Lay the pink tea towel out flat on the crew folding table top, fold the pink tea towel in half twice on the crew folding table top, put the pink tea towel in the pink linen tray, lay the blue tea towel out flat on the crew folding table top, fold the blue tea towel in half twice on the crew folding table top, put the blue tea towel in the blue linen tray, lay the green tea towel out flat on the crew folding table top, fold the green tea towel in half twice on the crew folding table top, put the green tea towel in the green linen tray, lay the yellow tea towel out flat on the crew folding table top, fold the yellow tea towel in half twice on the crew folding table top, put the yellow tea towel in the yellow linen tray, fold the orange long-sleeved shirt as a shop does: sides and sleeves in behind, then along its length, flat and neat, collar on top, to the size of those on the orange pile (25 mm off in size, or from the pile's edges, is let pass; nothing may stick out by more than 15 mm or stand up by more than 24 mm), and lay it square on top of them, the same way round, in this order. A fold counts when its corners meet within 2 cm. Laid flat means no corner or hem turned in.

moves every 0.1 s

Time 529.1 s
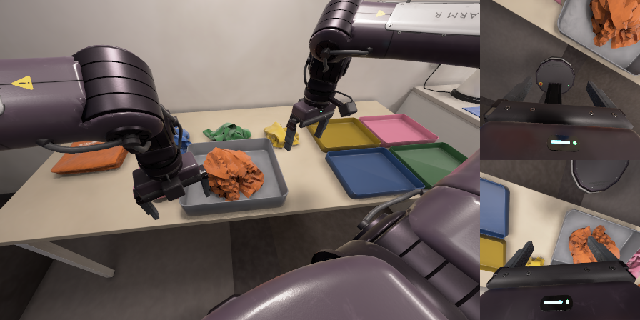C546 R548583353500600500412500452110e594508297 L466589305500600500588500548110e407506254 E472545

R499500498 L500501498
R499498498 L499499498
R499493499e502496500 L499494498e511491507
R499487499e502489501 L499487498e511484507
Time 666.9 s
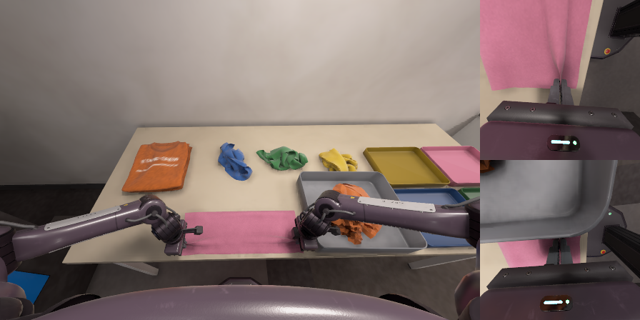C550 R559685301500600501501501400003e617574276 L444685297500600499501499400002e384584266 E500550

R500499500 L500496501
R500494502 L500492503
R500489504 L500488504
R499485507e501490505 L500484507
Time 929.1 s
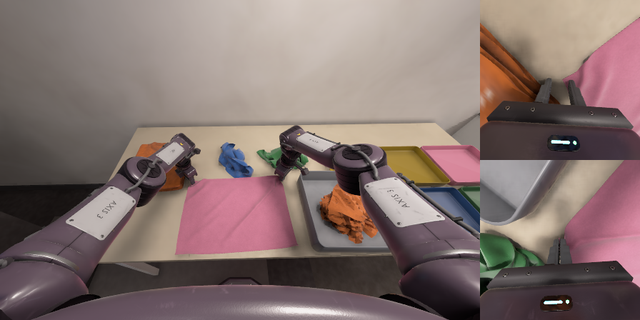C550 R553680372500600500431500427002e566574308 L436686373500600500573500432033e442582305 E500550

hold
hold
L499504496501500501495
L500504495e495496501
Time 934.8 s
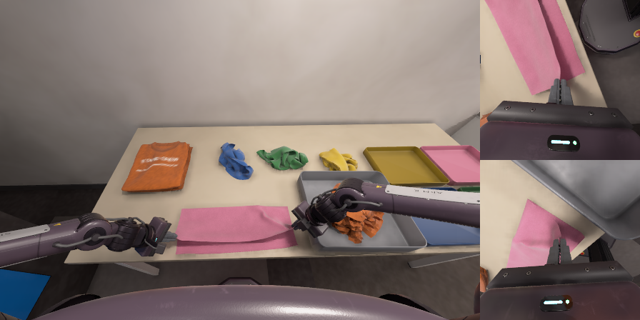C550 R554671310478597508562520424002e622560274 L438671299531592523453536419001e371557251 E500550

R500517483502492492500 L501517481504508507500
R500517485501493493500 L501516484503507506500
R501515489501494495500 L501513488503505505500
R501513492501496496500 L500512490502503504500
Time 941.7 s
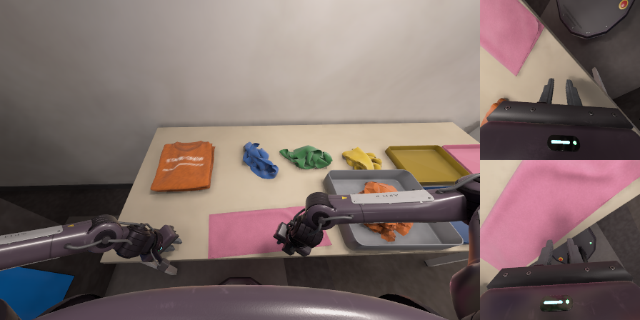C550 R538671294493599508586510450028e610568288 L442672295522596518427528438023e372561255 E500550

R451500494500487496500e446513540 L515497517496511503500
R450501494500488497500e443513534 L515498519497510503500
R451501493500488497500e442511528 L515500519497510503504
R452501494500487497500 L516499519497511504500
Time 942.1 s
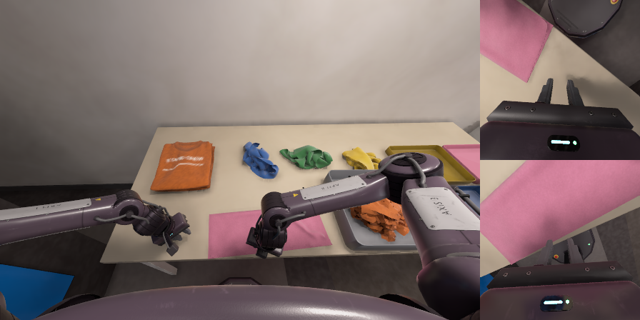C550 R519671292497600508594506465028e585574303 L447672303520597510418522448027e378565268 E500550

R453501495501487497500 L517498520497511504500
R455502495501488497500 L517500519496511503500
R457503495500489497500 L517501518496511503500
R461505495500490497500e448493505 L518504517496511504500
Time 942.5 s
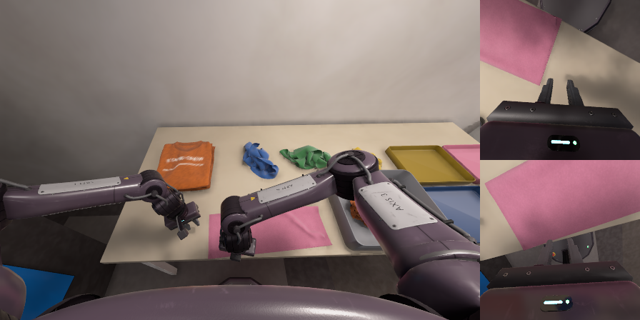C550 R496672290501600508599500486028e561578307 L455671312516599500408515464027e387567282 E500550

R466507496501491498500e452489503 L519507517497511504505
R468508497501491498500 L520509517497511503500
R469508497500491498500 L519509516496511503500e533502527
R470507497500492498500 L518508516497511503500e534500525
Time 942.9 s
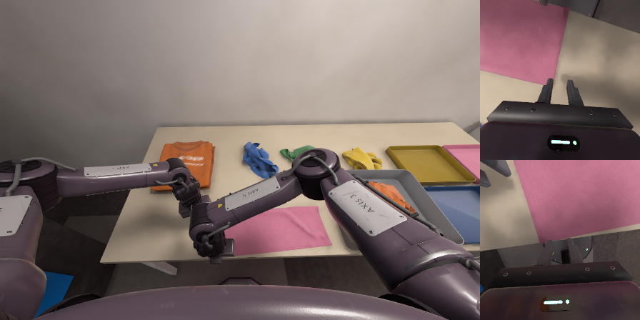C550 R481675289504600508600496500028e542576306 L463675320510599492403508479032e401569295 E500550

R473506497500492498500 L517507515497510503497
R480505496500494499500 L512506510498507502500
R488504498501497500500e491505494 L507504505499505501500
R495502499e498505497 L503502501500502501507
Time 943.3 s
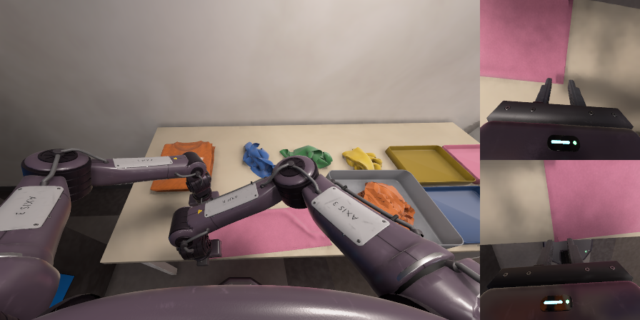C550 R472677288505599509599494508028e532578302 L468677325506599488401505490032e411570301 E500550

hold
hold
L500500500500500500500
hold
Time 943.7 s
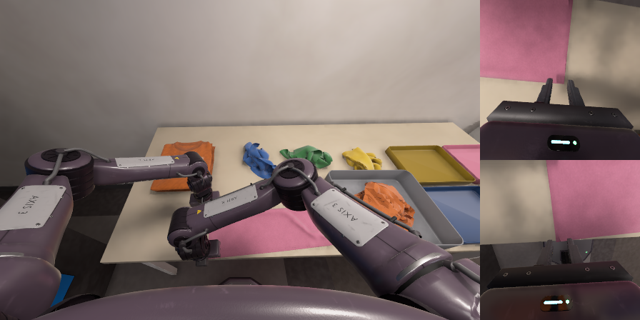C550 R472677288505599509599494508028e532579302 L468677325506599488401504491029e411570301 E500550

L501501499
hold
hold
R500501499
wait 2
L501501500
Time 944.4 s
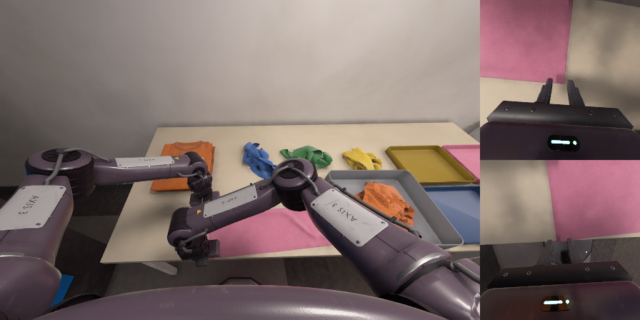C550 R471677288505599509599494508028e532579302 L469677325506599488401504491029e411570301 E500550

hold
hold
hold
R501503499 L501503500
R502507498 L500506500
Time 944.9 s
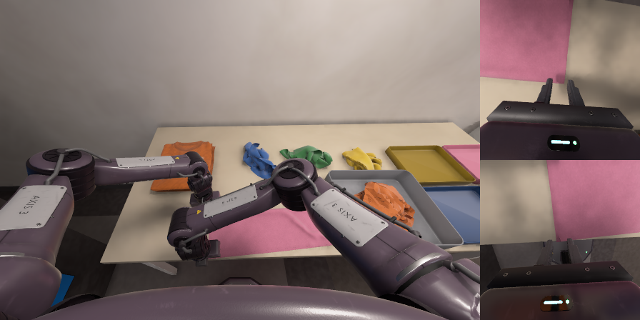C550 R471678288505599509599494508028e532579302 L469678326506599488401504491029e412571301 E500550

R501512498 L499511499
R501516497 L499515500
R501515497 L500515500
R501513499 L500513500
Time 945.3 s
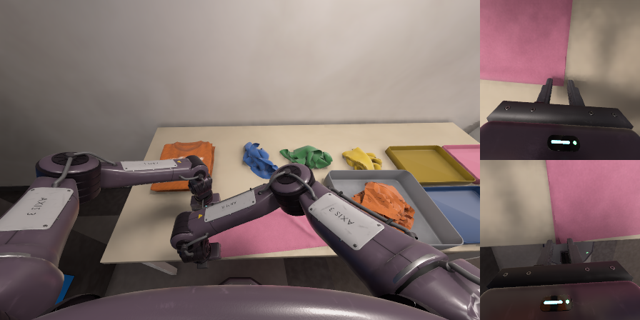C550 R472683287505599509599494508028e531582300 L468683326506599488401504491029e414574301 E500550

R501511500 L500510500
R501508500e503506498 L501508499
R501506500e505508498 L502505498
R502504499e505506498 L501503499
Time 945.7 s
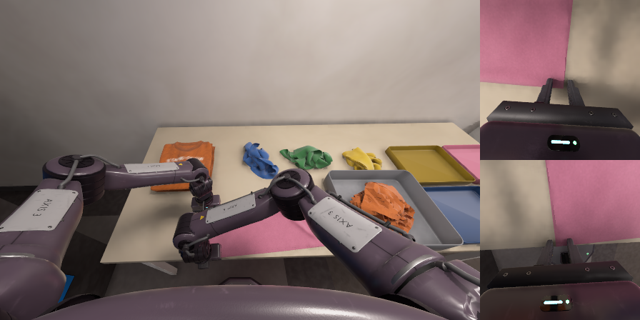C550 R472687287505599509599494508028e532585299 L468686326506599488401504491029e415575301 E500550

Re503503499 L501504499
hold
hold
R501504499499499500497 L501504499500500500496
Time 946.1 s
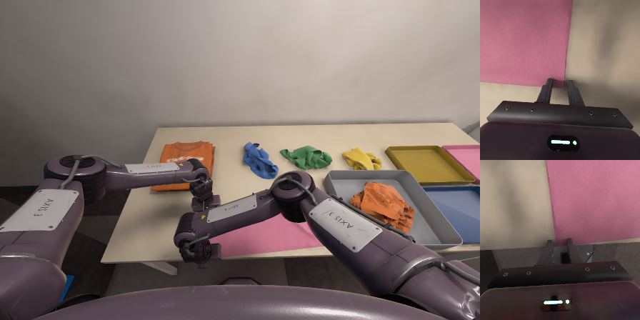C550 R472687288505599510600494508028e532586299 L468687327506599488401504491029e415575302 E500550

hold
hold
L501504499500500500506
R502504499500500499494 L500504498500500501496
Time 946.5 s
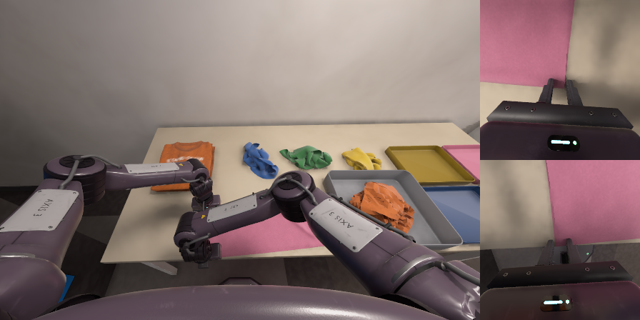C550 R471687288505599509599494509025e532586299 L468687327506599488401505491025e415575302 E500550

R502504499 L501504499
R503504499500500500495 L500504499499500500495
L501504499
R504504499500500500495 L501504499500500501494
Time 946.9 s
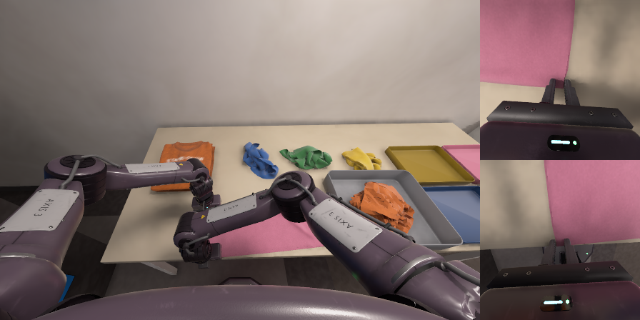C550 R472687288505599509599494509017e532586299 L469687327506599488401505491018e415575302 E500550

R504504500 L502504499
R504504500500500500495 L503504498500500500495
R505504500 L503504498
R505504500500501500496 L503504498499500500495
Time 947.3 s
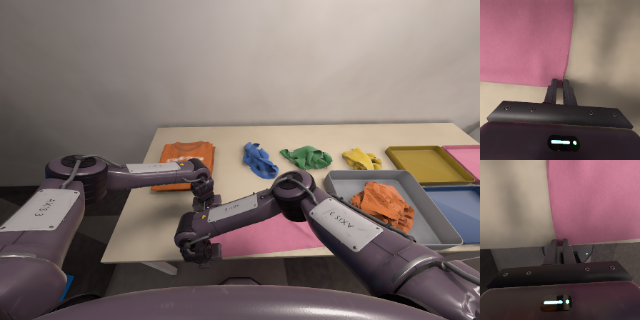C550 R472687288505599509599494509011e533586299 L469686327506599489401505491011e415576302 E500550

hold
R504504500500500500500 L503505498
R505504501
L503505498
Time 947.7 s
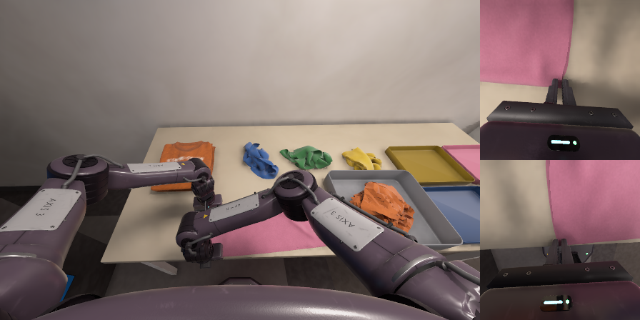C550 R473687288505599509599494509006e534586299 L470686327506599488401505491008e416576302 E500550

R504504500
R504504500 L503505498
hold
hold
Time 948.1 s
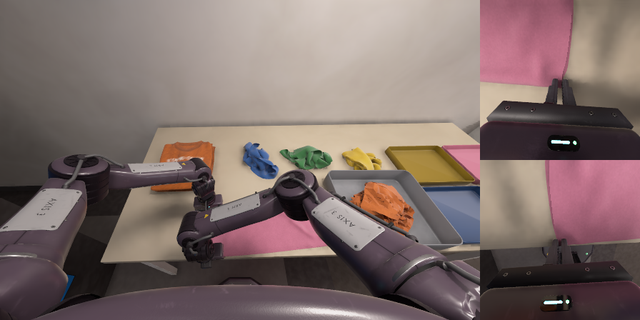C550 R474687288505599509599494509006e534586300 L470686327506599488401505491008e416576302 E500550

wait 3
R503503500500500500500 L502504498500500501500
R503502500500500501500 L502503499
R504499500500500502500 L503500500498500502500
R504494499500500503495 L504496500498500503500
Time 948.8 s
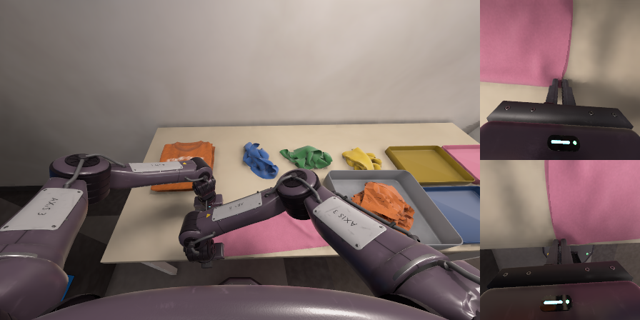C550 R474687288504600509599495509004e536586300 L470686327505599488401504491007e418575303 E500550

R504490500500500503500 L506492499498500503500
R505488500500500502500 L507490499498500503500
R508489499500500501500 L508487499499500502495
R510488499 L509485500
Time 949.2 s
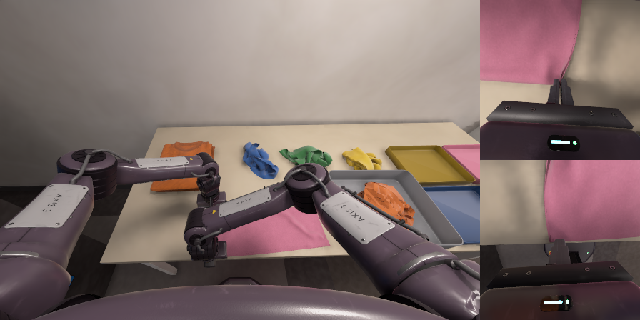C550 R476681287500600509600499509000e540584302 L473681327501599485400499491003e420574304 E500550

R511488500 L510486500
R510489500 L510488500
R507493500 L507491500
R504496500 L504495499
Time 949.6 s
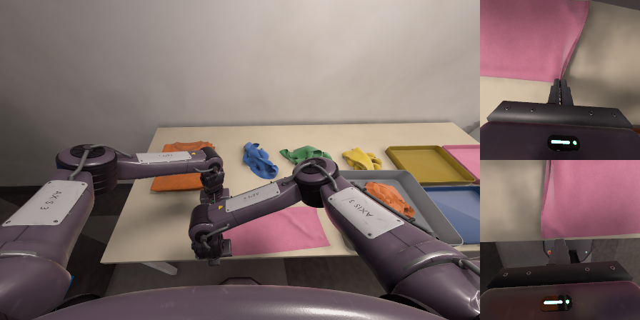C550 R480676288500600509600499509000e544581304 L476675327500599485400499491002e421571305 E500550

R502499499 L502499499
hold
R501501499
hold
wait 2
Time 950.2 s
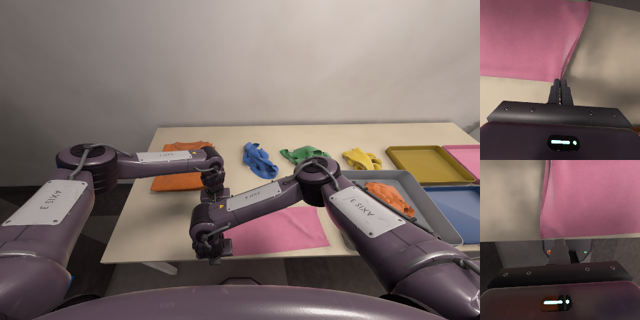C550 R481676288500600509600499509000e545581305 L477675327500599485400499491002e422571305 E500550

R499501499500498500500
R498502499500496500514
R497503500500492500509 L500502499
R496503500499488499513 L500503499
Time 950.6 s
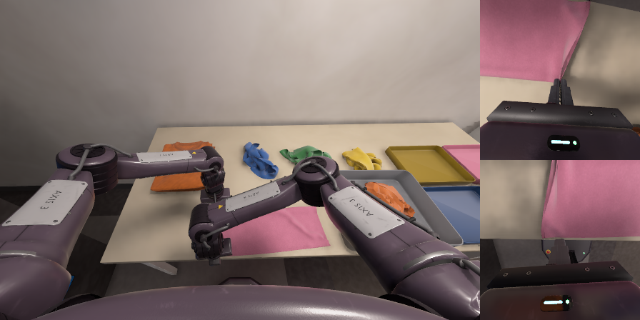C550 R479676288500600508599499516000e544580305 L477675327500599485400499491002e422571305 E500550

R494504499499485498500 L499504499
R493505499499484498519 L499504500
R493504499499484499500 L499504500
R494504500499484499510 L499504499
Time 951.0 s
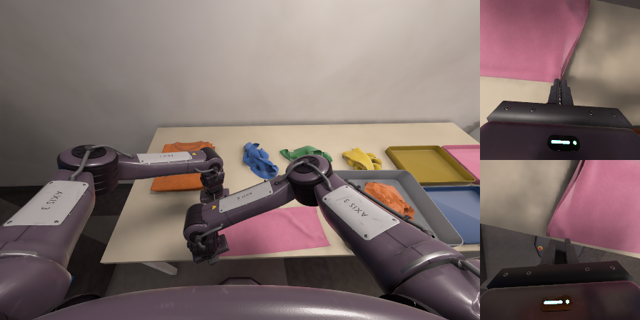C550 R476678288501600507592497538019e540579304 L476677327500599485400499491002e422572305 E500550

R494504500499483498500 L499504499
R494504499499483498506 L499504499
R493504499499484499500 L499503499
R494505499499484499506 L499503499
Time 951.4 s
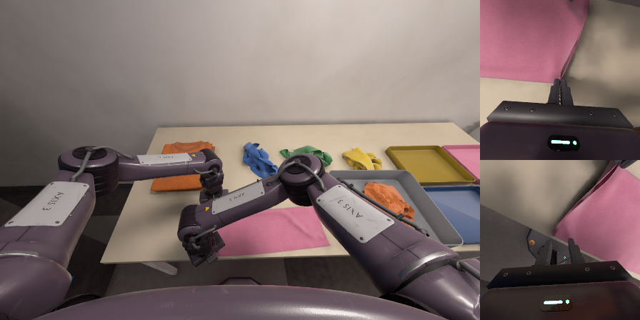C550 R473679288502600505579495561032e535578303 L475678327500599485400499491002e422573305 E500550

R495505500499485498500 L500504499
R495503499499487499500 L500504499
R497502499499491499500e497500499
R499502499500494499500
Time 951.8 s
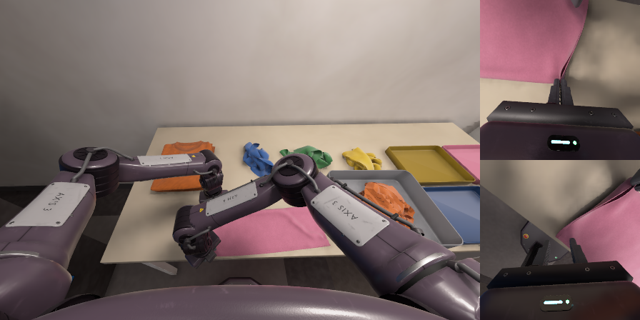C550 R471680288503600504567495574038e531577302 L475679327500599485400499491002e422573305 E500550

R500502499500497500500 L501501499
hold
hold
hold
R501502500
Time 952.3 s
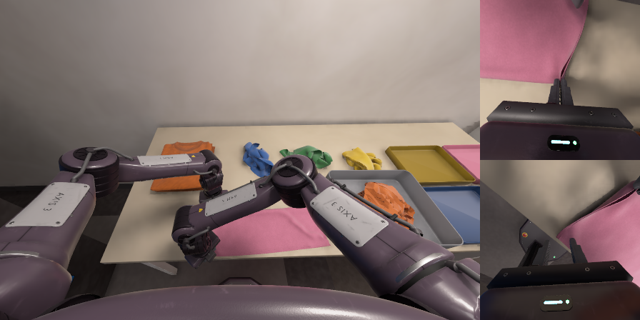C550 R471681288503600504564495577038e531577302 L475679327500599485400499491002e422573305 E500550

R501504501e504505500
R502508502e506510498
R503511502e505510498
R503512502
